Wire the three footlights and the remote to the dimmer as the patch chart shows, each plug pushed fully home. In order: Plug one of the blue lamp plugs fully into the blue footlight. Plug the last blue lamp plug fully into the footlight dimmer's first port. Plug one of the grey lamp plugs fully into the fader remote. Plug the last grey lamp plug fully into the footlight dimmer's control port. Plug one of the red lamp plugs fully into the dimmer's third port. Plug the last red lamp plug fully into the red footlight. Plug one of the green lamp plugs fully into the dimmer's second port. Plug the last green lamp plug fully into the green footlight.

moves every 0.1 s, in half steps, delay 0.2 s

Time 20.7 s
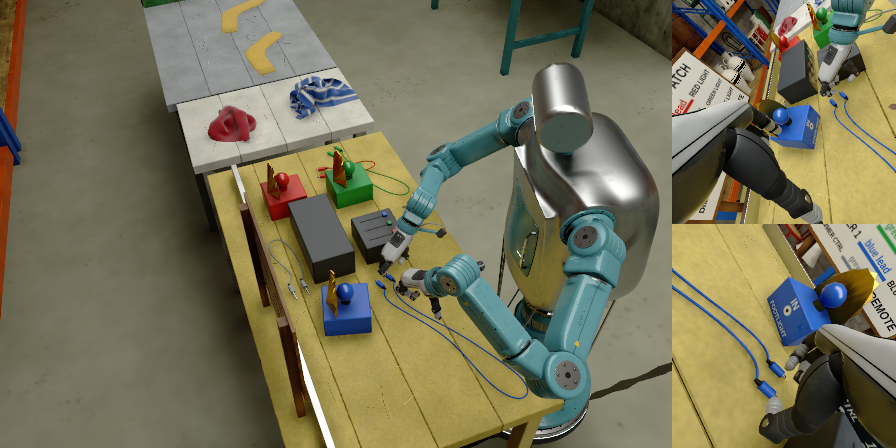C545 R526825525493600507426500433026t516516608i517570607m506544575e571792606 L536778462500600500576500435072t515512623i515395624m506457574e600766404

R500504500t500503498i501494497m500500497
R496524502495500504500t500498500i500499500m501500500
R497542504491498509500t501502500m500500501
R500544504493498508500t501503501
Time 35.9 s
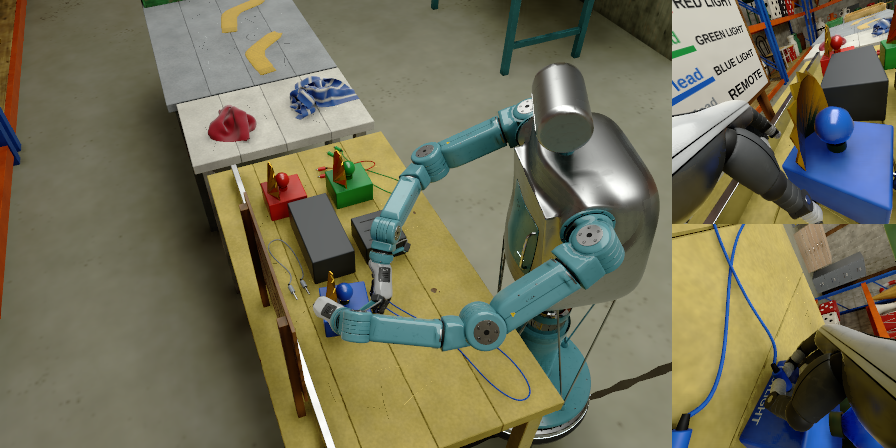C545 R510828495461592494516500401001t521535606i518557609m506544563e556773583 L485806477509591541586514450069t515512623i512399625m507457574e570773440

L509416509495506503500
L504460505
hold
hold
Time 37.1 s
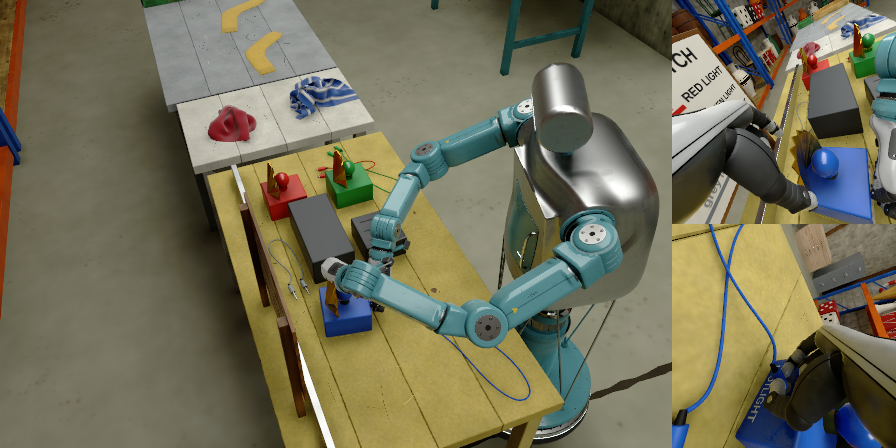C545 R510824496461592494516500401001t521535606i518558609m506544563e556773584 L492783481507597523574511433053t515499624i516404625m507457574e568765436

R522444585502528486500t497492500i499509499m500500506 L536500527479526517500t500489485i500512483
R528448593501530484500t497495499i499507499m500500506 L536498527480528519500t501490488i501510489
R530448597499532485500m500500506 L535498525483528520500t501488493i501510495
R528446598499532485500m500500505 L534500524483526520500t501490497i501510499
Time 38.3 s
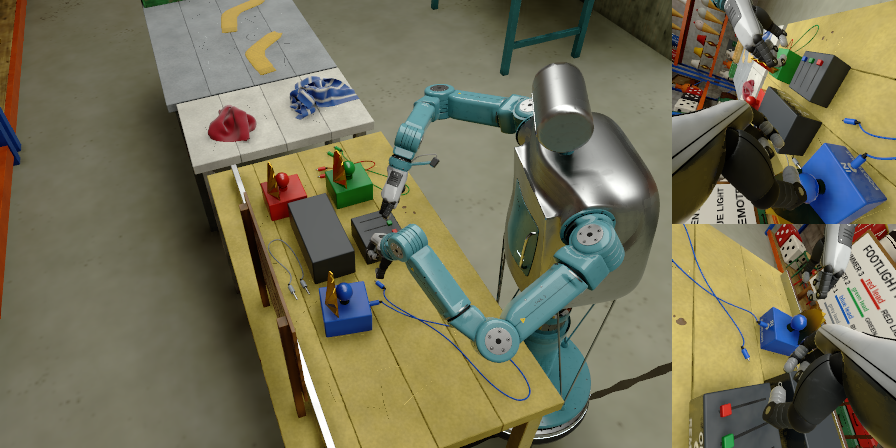C545 R526789552489599505453499412013t517527607i517567608m506544574e567756635 L513787496464593493521501402017t517476607i517433608m507457574e575772430

R520458577495526489500 L501608497t501499500i500499500m500500501
R515468557496520491500 L502606499
R509482531497510495500 L500588500
L500566500
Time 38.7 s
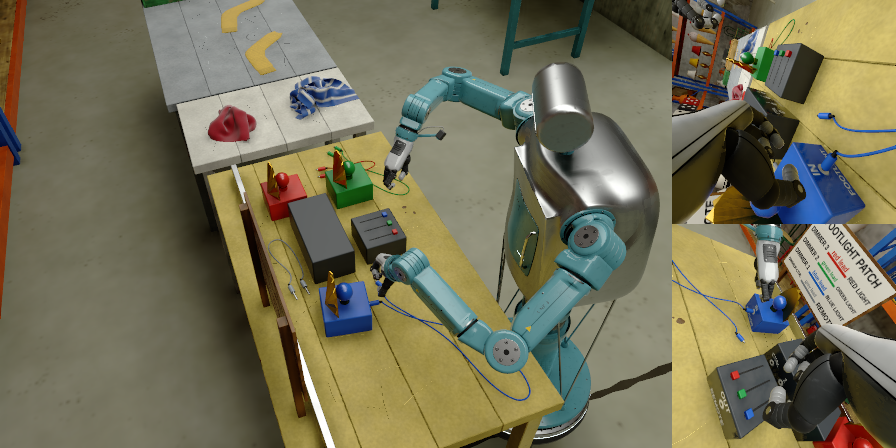C545 R530780569497600502437500422013t517527607i517567608m506544574e580750648 L514806496461592494517500401015t517475606i517433607m506457574e582781428

L500536500
hold
L500500500
hold
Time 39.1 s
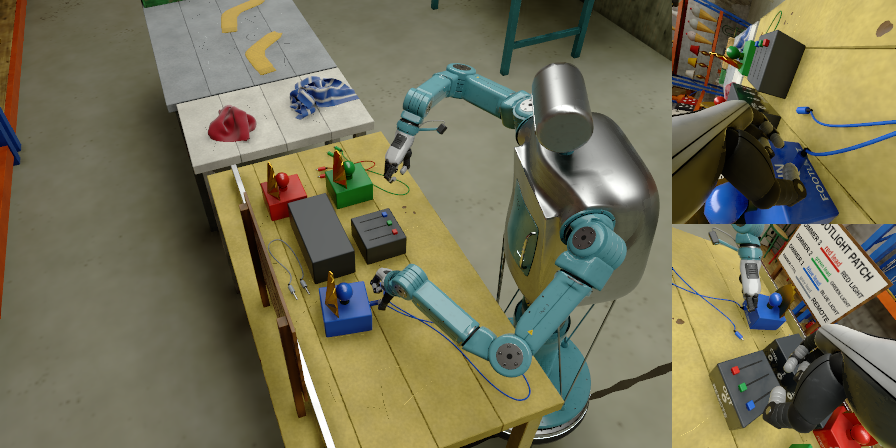C545 R532778572499600501434500425013t517527607i517567608m506544574e583748650 L514820496461592494517501401014t518474606i517433607m506457574e586787429

hold
L496518500
L493534499
L496538500
L498532501
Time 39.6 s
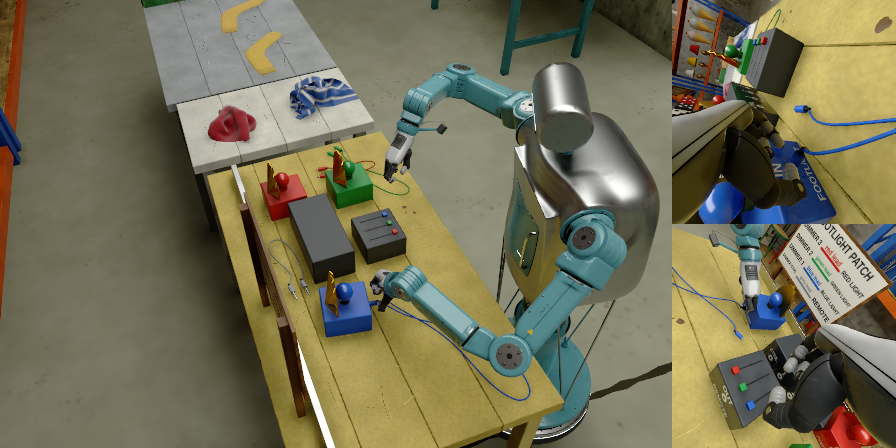C545 R532778572500600501434500425013t517527607i517567608m506544574e583748650 L513823496461592494517501402014t518474606i517433607m506457574e586787429

L501518502
hold
L500500500
hold
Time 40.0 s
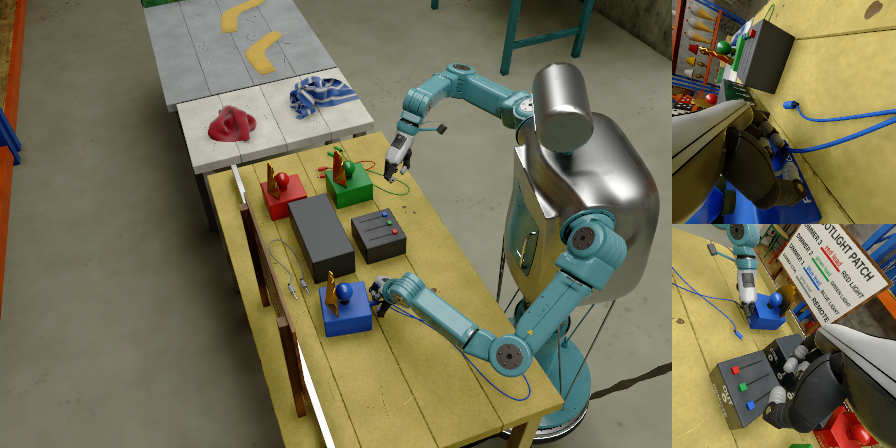C545 R532778572500600501434500425013t517527607i517567608m506544574e583748650 L513828496461592494517501401014t518474606i517433607m506457574e587789431

Lt500498500i500502500
Lt500495500i500504500
Li500504500
Li500504500
Lt500498500i500505500
Lt500498500
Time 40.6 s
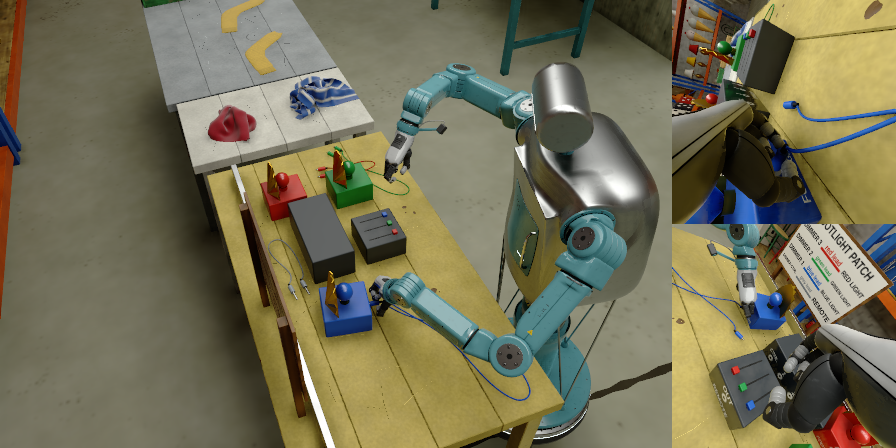C545 R532778572500600501434500425013t517527607i517567608m506544574e583748650 L513828496461592494517501401008t518470606i518436607m506457574e587789430

Lt500498500i501505500
Lt500497500i500500501
Lt500497500i500499500
Lt500500499i500502499
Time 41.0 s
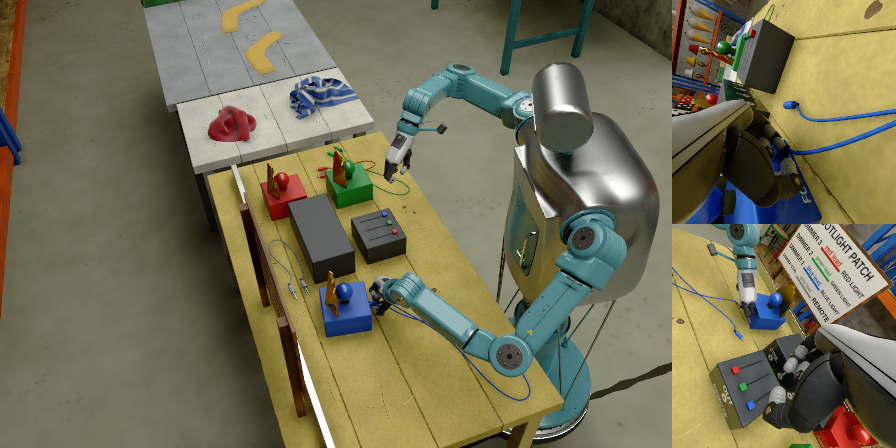C545 R532778572500600501434500425013t517527607i517567608m506544574e583748650 L513828496461592494517501401004t518468606i518441608m506457574e587789430

Lt501498498i501506497m500500498
Lt501495497i502509496m500500497
Lt501493497i502508496m500500497
Lt500492497i501508496m500500497
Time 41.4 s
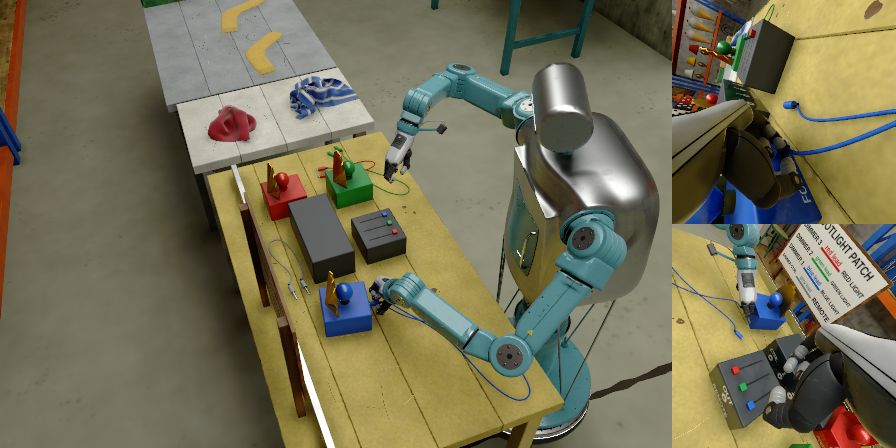C545 R532778572500600501434500425013t517527607i517567608m506544574e583748650 L513828496461592494517501401003t518467606i518442607m506457573e587789430

Lt501492497m500500497
Lm500500497
Lm500500497
L498500501m500500497
L487498502500498500500
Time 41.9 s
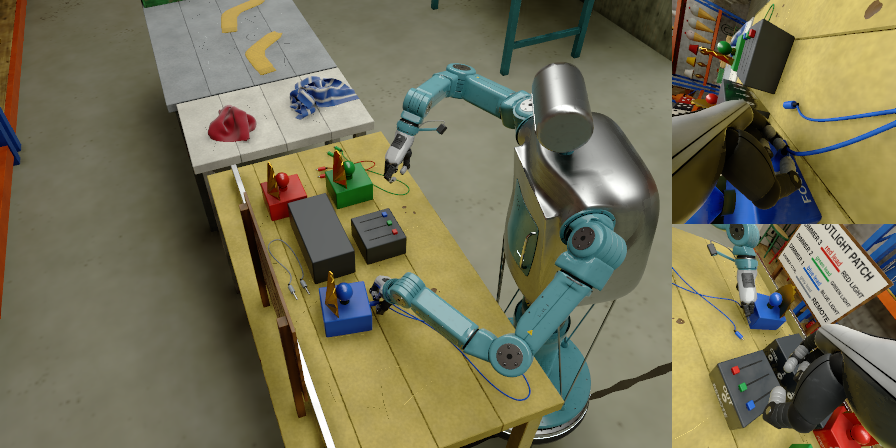C545 R532778572500600501434500425013t517527607i517567608m506544574e583748650 L513828496461592494517501401001t518466606i518443607m506457569e587789430

L474498502500494500500m500500497
L462498501500492500500
L458500501500492500500
L461500501498492501500t499493497m500499498
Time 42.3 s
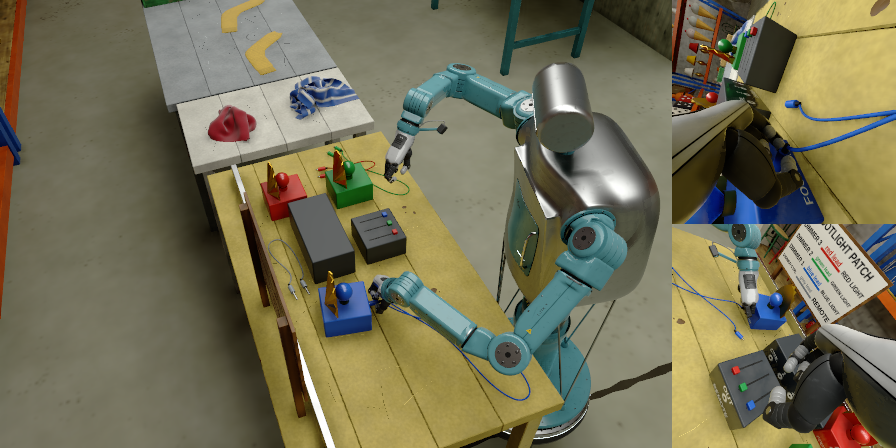C545 R532777572499600501434500425013t517527607i517567608m506544574e583748650 L511828497462592493519501402001t519466606i519443607m507457566e586789432

L462498501498490501500
L462498501500490500500
L460498500501490502500
L461498497501490502500
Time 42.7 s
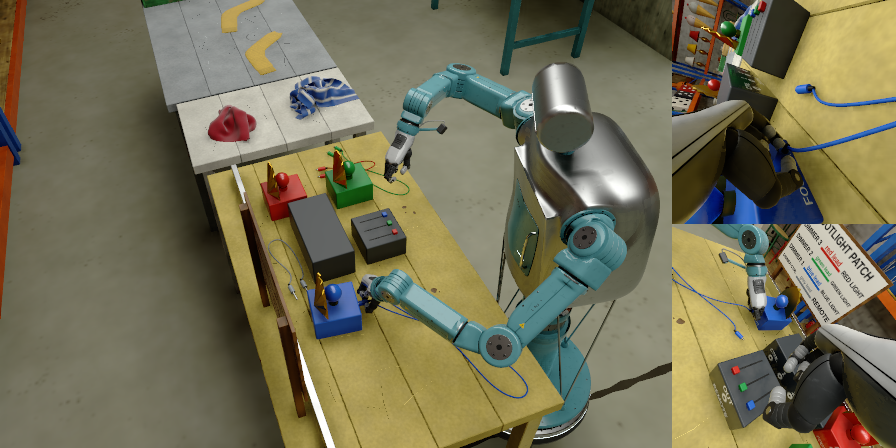C545 R532778572499600501434500425013t517527607i517567608m506544574e583748650 L504828497463592490525500403001t519466606i519443607m507456563e582788437

L462496496500490500500
L462496496500490500500
L465498497498492501500
L477498498
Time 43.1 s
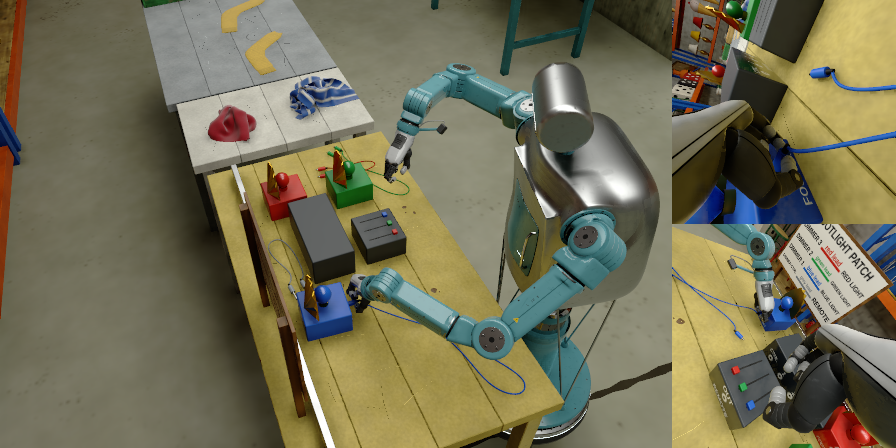C545 R532778572499600501434500425013t517527607i517567608m506544574e583748650 L496828497463592488531500405002t519466606i519443607m507456563e578786441

L488498499501498502500
hold
L496498497
Lt499490495i502509495
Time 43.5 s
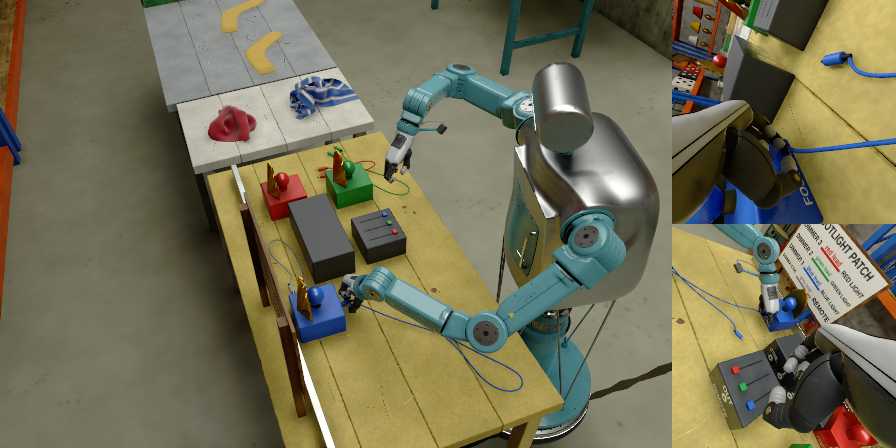C545 R532778572500600501434500425013t517527607i517567608m506544574e583748650 L492828497464592486535500406002t519466606i519443607m507456563e576785444

L489498496t500485492i503514492
L484498494500502500500t500484491i503515491
L482496491t500483491i503516491
L481496489
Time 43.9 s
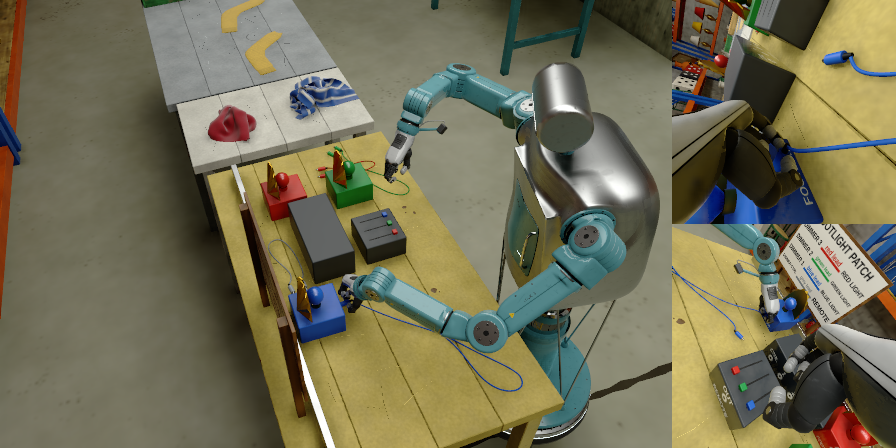C545 R532778572499600501434500425013t517527607i517567608m506544574e583748650 L491828497463592487535500406001t519465605i519443607m507456563e576785444

L480494487
L482494486
L480494485
L476492483
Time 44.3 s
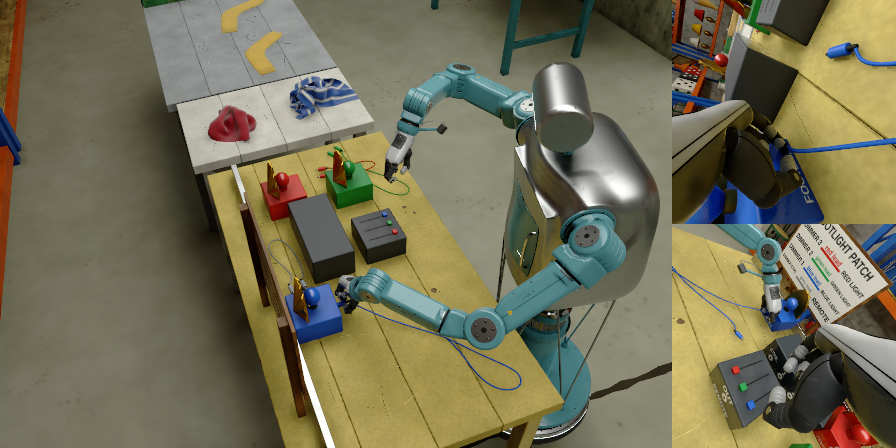C545 R532778573499600501434500425013t517527607i517567608m506544574e583748650 L489828496464592488534500406001t519465605i519443607m507456563e574784445

L473492482
L471492481499498503500
L479494484
hold
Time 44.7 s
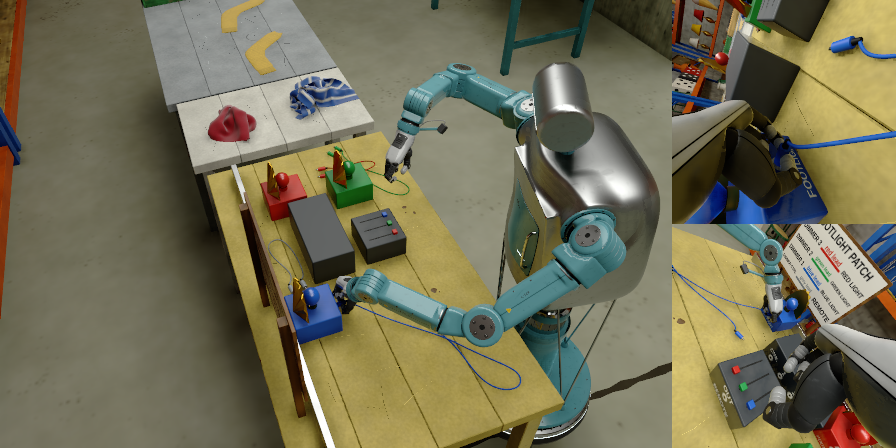C545 R532778573499600501434500425013t517527607i517567608m506544574e583748650 L487828496464592487533500406000t519464605i519443608m507456563e573783446

L484492486
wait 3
L481492485
L479492484
L476492483
hold
